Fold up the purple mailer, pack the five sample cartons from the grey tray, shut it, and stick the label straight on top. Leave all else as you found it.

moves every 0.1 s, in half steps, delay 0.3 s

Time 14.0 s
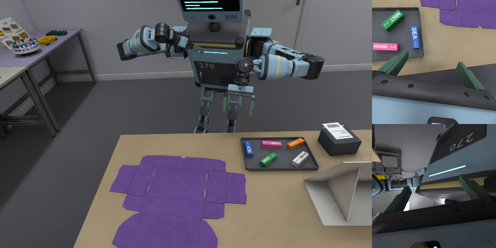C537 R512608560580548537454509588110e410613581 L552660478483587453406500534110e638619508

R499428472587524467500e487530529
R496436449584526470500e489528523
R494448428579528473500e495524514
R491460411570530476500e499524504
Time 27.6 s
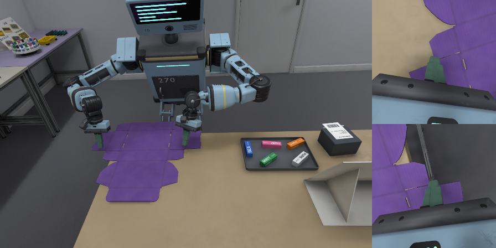C537 R386689463499596474400500504000e340644539 L489687460479592467415500553000e576634490

B484468499
B484467499
B484468500
B485470500
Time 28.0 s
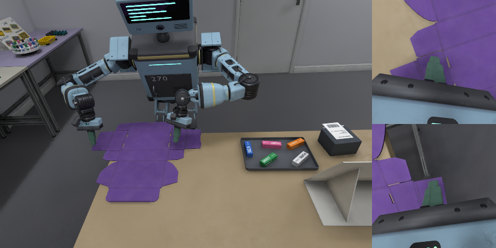C537 R374689470499596474400500504000e329644545 L477687466479592467415500553000e565634496

B487473500
B489478500
B492485500
B495492500
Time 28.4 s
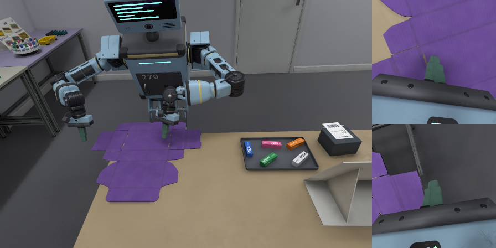C537 R360689478499596473400500504000e315644553 L462687474479592467415500553000e551634503

hold
hold
hold
hold
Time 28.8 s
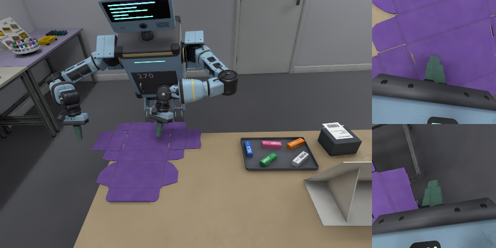C537 R354689481499596473400500504000e308644557 L457687477479592467415500553000e544634507

hold
hold
Re506516500
Re511534503
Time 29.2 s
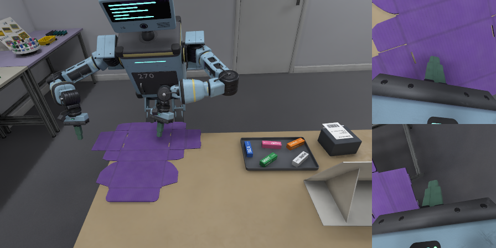C537 R354689481499596474400500504000e308644557 L457687477479592467415500553000e544634507

Re514540502
Re516540501
Re518542501
Re521542501
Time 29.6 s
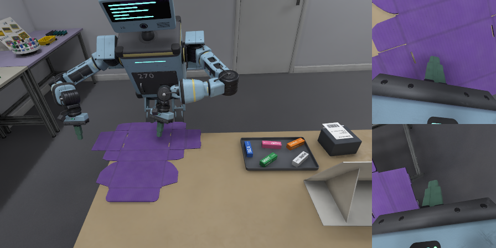C537 R354689481499596474400500504000e309648557 L457687477479592467415500553000e544634507

Re517532500
hold
hold
hold
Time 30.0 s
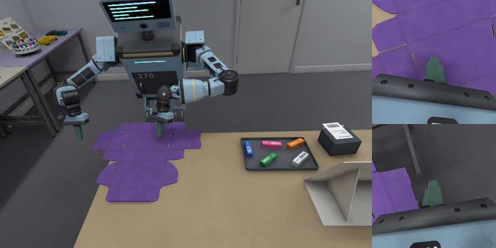C537 R354689481499596474400500504000e313657557 L457687477479592467415500553000e544633507

hold
R512494478487504493500 L500498503506486497514
R524488460476510488500 L497496506511474494500
R528486453473512482500 L496494510513470493500
R528486453474510478500 L495496514514470494515
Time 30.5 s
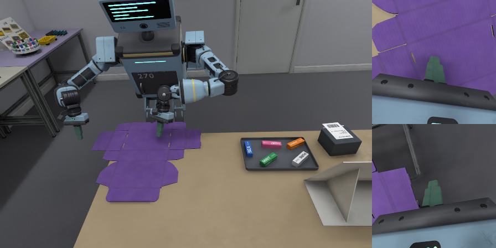C537 R354689481499596474400500504000e314658557 L457687477479592467415500553000e544634507

R526488455477508475500 L495496520515470495500
R527488457481506474500 L492498526515470495514
R527490460482504472500 L489498531515472495500
R524492460482502469500 L488500539517474497515e474498492
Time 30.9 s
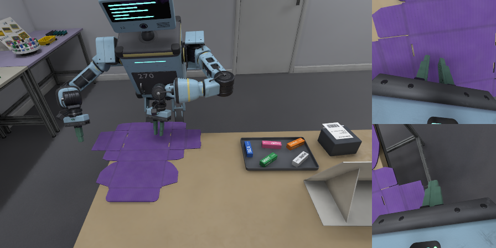C537 R360686471508589456402514511000e316662557 L456686479490596472406500534027e538633504

R524492463486500468500 L487500543516480498500
R526492464489498468500 L486500544514484500516
R526494464492496468500 L486500547514490500500
R525498465493494466500 L484502551513494498517
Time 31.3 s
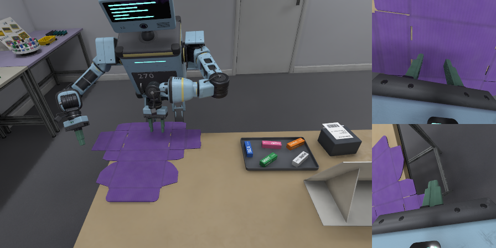C537 R366684462525579444408537511000e320667558 L454686486498599483401500513054e532633502

R522498468496494466500 L480508561510498498500
R522500471501492467500 L478514570508500500526
R522498471502490469500 L475520578508500500500
R522500471505488469500 L477522580508500500500e467520499
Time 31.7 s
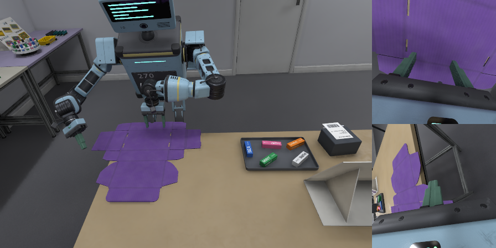C537 R372683454545566440420560505000e324672556 L451686496500600493400500504084e527635501

R521502473505488469500 L486514550
R522502474506486470500 L495504517
R523502475511484471500
R521502475512484473500
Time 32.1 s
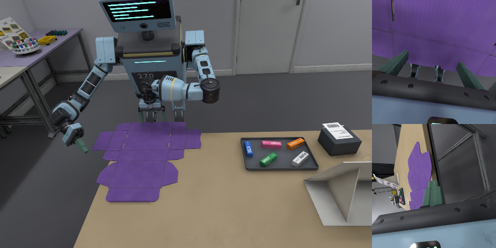C537 R377683448565554446437577502000e331675551 L446690513500600499400500504110e521640501

R521506478512484476500
R521506478512482476500
R519506480514480477500
R519506483514482480500
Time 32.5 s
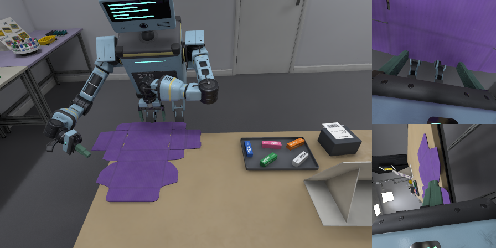C537 R382684442581541458456590502000e338675541 L445690515500600500400500504110e520640501

R512504490510488487500
hold
R499502501
hold
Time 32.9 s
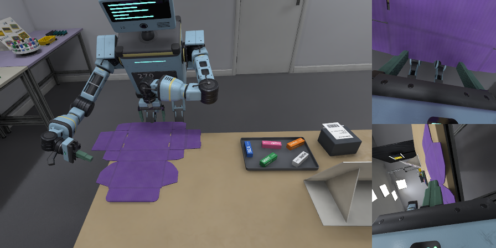C537 R387685438592529474472596506000e347669528 L445690515500600500400500504110e520640501

hold
hold
L500522494500498500500
R500500500 L498542490
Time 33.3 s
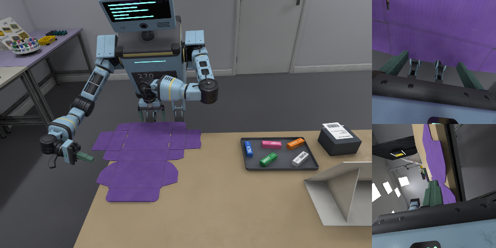C537 R387685438593527477474596507000e348668527 L445690515500600500400500504110e520640501

L498544493
L500538494
L500536494
R504500498 L501534496
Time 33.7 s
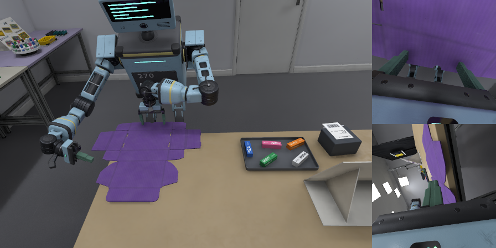C537 R387685438593527477474596507000e348668527 L445696514500600500400500503110e520643502

R532504495500498500500 L501520499
R562506493 L500506500
R575504491499496499500
R573506490500496497500
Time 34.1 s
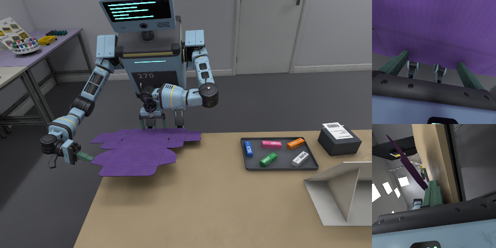C537 R388685437593527477473596507000e348668527 L445703513500600500400500503110e521647503

R573506490500496497500
R568508493500496500500 L500496500
R541504495500498500500 L500466500
R513500498 L500438494
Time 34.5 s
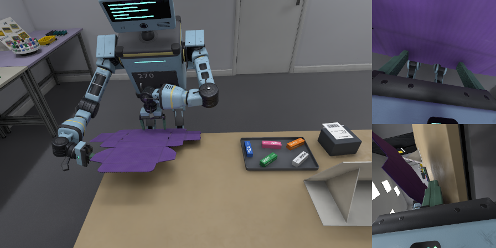C537 R404686436594526479475597506000e355669524 L445703513500600500400500503110e521647503

R500498500 L499436469e498458487
L498450441e503458489
L498468418
L496484408
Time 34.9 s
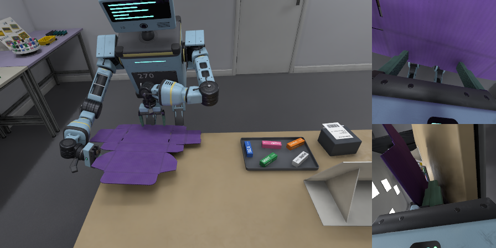C537 R412687435595526481475597505000e361670522 L445695512500600500400500503110e520644502

L496496405
L498504410
L498520432
L497536456
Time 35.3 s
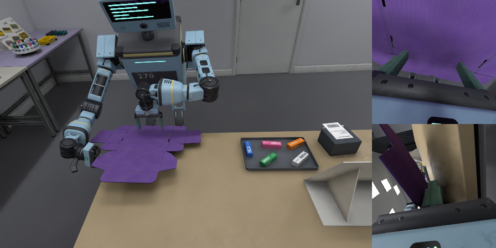C537 R412687435595526481475597505000e361670523 L444689494500600500400500503110e520637501

L499536480
L500528494
L500528497e499506501
L500530500
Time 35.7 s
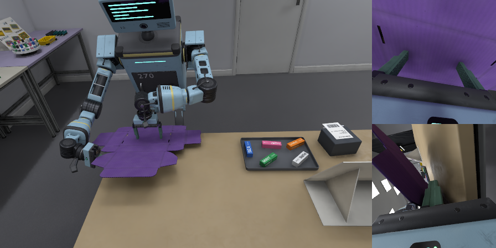C537 R412687435595526481475597505000e360670523 L444694481500600501400500503110e518638500

L500524500
hold
hold
hold
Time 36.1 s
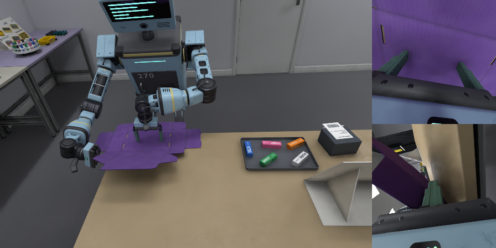C537 R412687435595526481475597505000e361670523 L444696480500600500400500503110e517639501

R500476511498492487500 L501518501484500499500
R501450525495482476500 L501516501469500501500
R501438540497480480500 L501516501463500501500
R501438554498482487500 L501516501463500501500
R502446568501486493500e468532539 L501516501465500500500
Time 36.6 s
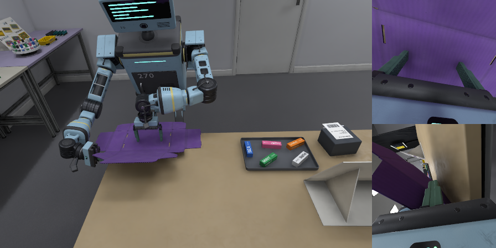C537 R412683437597519485481598503000e361670522 L444696480500600492400500503110e518639501

R503456578501490496500 L500516503465500500500
R504468583 L500516503466500501500e499506501
R504478586500498500500 L500516503466500501500e494506500
R502492585500502503500 L500516503466500501500
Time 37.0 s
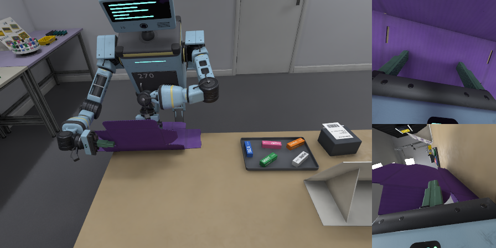C537 R412671450599511496489599500000e357673527 L444696480499593464400500502110e520639501

R504506581500504506500 L500516503469500501500
R502512568500506508500 L500516503483500500500
R501514545500506508500
R501500493502500507500
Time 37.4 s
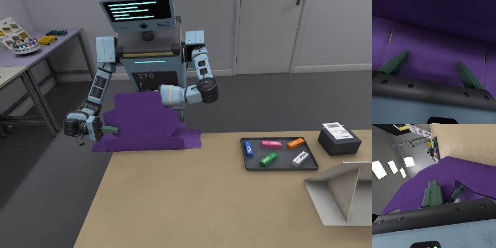C537 R413667469599513495487599501000e349683542 L444695480499579439400500502110e519639501

R497486439502494507500 L501518501507500498500
R495490410502492507500 L501520501520500499500
R490504403502494507500 L500520500532500498500
R483516407500498508500 L500522500538500498500e508494500
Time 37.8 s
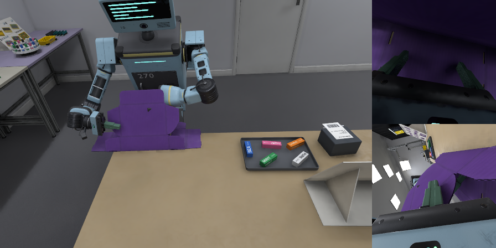C537 R413668473598519492481598501000e345686550 L444695481499576435400500502110e519640501

R475528413500502511500 L500522500540500499500
R466542426500510517500 L501522501541500498500
R457552440501516520500 L501522501540500499500
R440556459502518521500 L501522501538500498500
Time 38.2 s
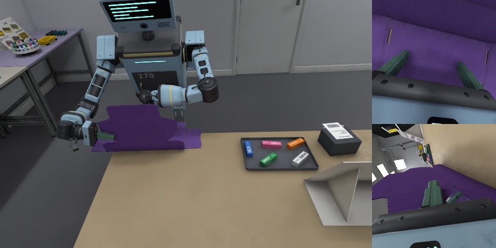C537 R410669453597525496475597501000e350675531 L444695480499588453400500502110e520639501

R427554475503520525500 L501522501538500498500
R436554495505522527500 L501522501537500499500
R458556515506522528500 L501522501534500499500e484506499
R491548533505520521500 L501520501520500499500
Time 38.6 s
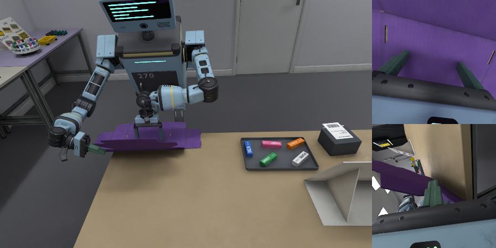C537 R399680442591539487461592506000e350668525 L444696480500598480400500502110e520638501

R517532541503514511500 L501518501506500500500
R518518528503508506500 L501518501
hold
hold
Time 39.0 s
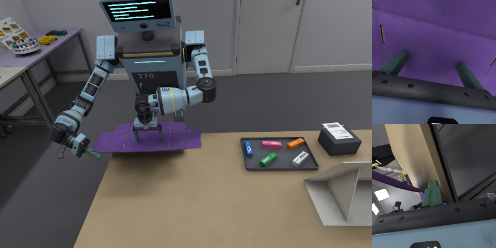C537 R393691446580555475448584516000e342672534 L444696480500600500400500502110e517638500

hold
R501500499
hold
hold
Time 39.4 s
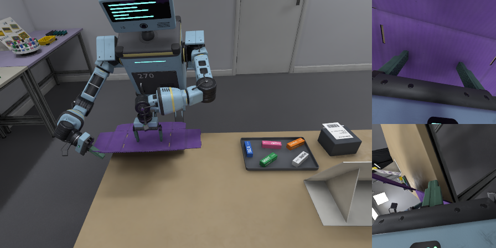C537 R394692449578556474447583518000e341675538 L444696480500600500400500502110e517638500

R501502496
hold
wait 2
R506500522500498500500
R511496546
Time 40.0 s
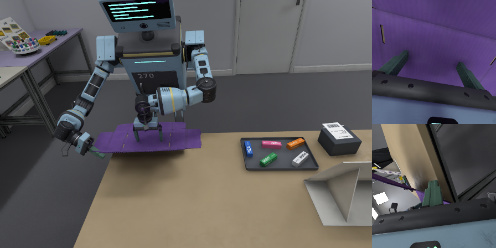C537 R395692448578556474447583518000e341675538 L444696480500600500400500502110e517638500

R511492558
R513492559 L501518501500500500500
R521492556503496500500
R531488552
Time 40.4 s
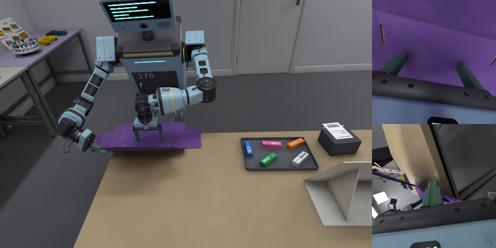C537 R395690454578556473447583517000e339676542 L444696480500600500400500502110e517638500

R544486541
R557490532
R563498518
R564504505
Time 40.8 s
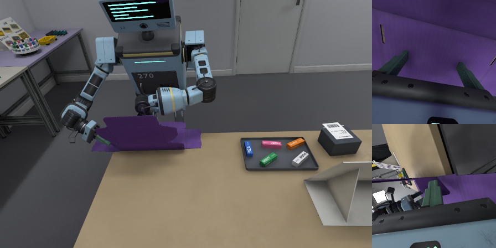C537 R399686466579556474447583517000e335678550 L444696480500600500400500502110e517638500

R561512489
R552522477
R537530472
R522526474
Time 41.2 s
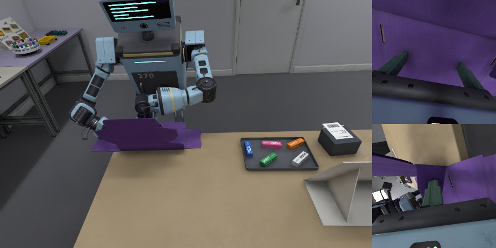C537 R413686469579556475446583517000e338681550 L444696480500600500400500502110e517638500

R497502500
R472474526
R441470530
R420480523
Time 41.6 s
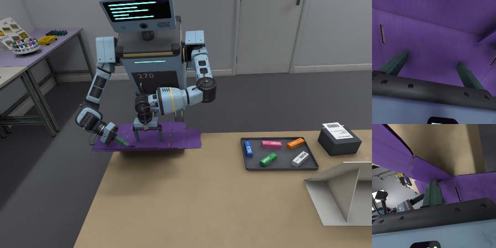C537 R420691465579556475447583517000e345683545 L444696480500600500400500502110e517638500

R406490512
R401496511
R413500539498500496500
R434500572497502492500
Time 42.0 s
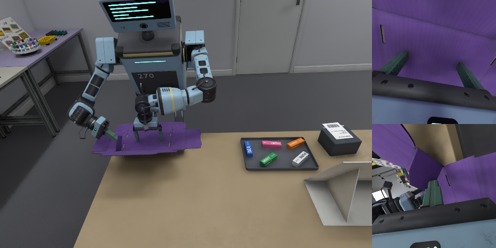C537 R406685471579556475446583517000e337681551 L444696480500600500400500502110e517638500

R454502592497502489500
R469502597495500487500
R479502601494500486500
R487506604494500483500
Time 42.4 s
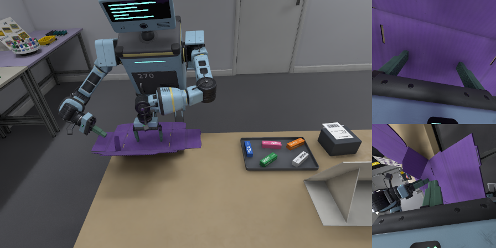C537 R388685482581552473450585516000e326678565 L444696480500600500400500502110e517638500

R496520601494500478500
R500536591492500473500
R505558568491500469500
R512576545489500468500
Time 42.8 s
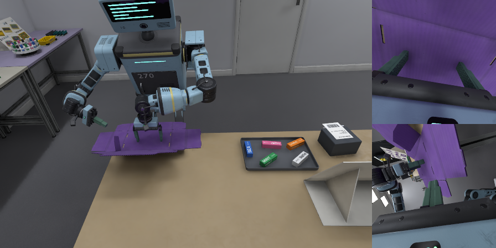C537 R384686505586541470461591512000e321677592 L444696480500600500400500502110e517638500

R539572520492498473500
R565556501494498480500
R586532494497500489500
R596512489
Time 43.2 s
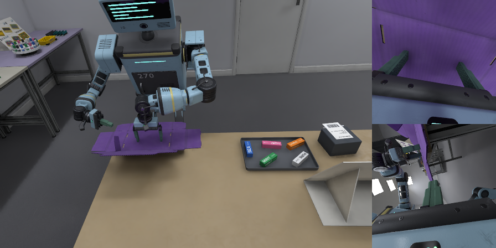C537 R386699519593518468483598506000e335684612 L444696480500600500400500502110e517638500

R590498486
R576492484
R544494489
R513498495
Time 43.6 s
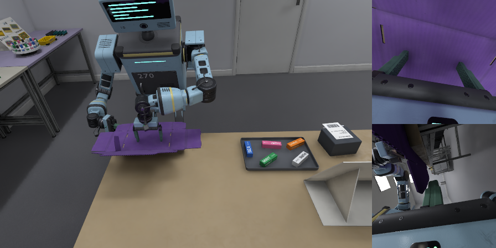C537 R405704517594510468490599503000e347691612 L444696480500600500400500502110e517638500

hold
hold
hold
hold
R499502499
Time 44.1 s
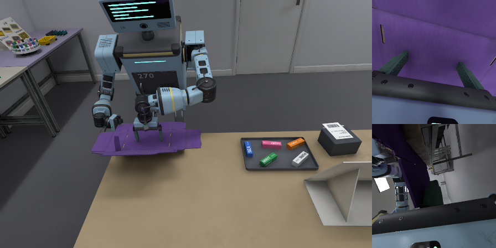C537 R413703516594511468490599503000e350694609 L444696480500600500400500502110e517638500

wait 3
R500480503501502501500
R500456503502504504500
R500442494502506507500
R501436482503508508500
R500436462504508510500
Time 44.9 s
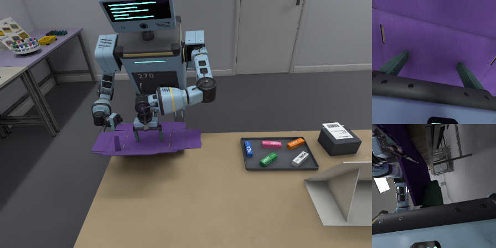C537 R413700516594512467489599504000e350693610 L444696480500600500400500502110e517638500

R500446445506504514500e473504427
R501464438506502517500
R501482446505500513500
R501496487500500500500
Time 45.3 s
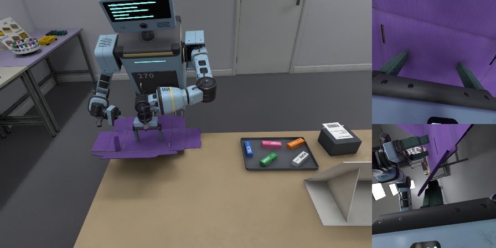C537 R413688511590522463480598509000e344691606 L444696480500600500400500502110e517638500

R499508530496500490500
R498522548493502485500
R496532545493502485500 L502512504500504500500
R477534533494498489500 L503480506501514499500
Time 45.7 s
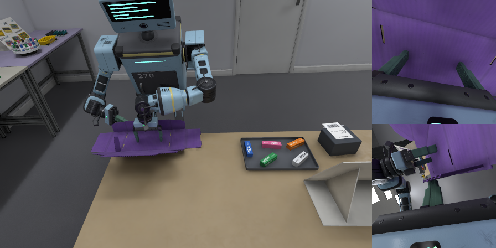C537 R413684505589527463475596510000e340692593 L444696480500600500400500502110e517638500

R455532524497496494500 L506446506501526499500
R443520520502492504500 L504434507499532501500
R441508519506488514500 L505452513499534501500
R451502514509486522500 L505466515501536501500
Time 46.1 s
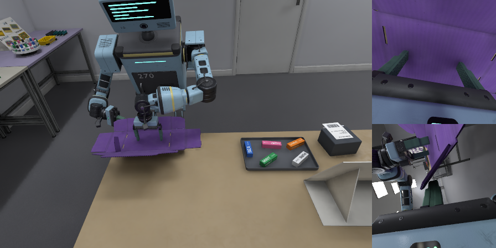C537 R409690514591516463485599505000e344691608 L444693480501600500400501508110e517637500

R463500509511484527500 L506472520501536501496
R478498506509482528500 L508478524500536503500
R489498506506482528500 L506482525500536503493
R497500506505480527500e465478453 L505486527500536503500e516488498
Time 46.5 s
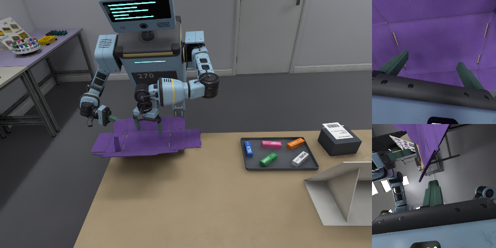C537 R398691517592529472472596508000e334684609 L445683483499600500406499535110e520632500

R502502507505478524500 L506490528499536504497
R507502504503476523500 L508494527499536504500
R509500503502478521500 L506496525499536504500
R504500501500486514500 L505500527497536503500
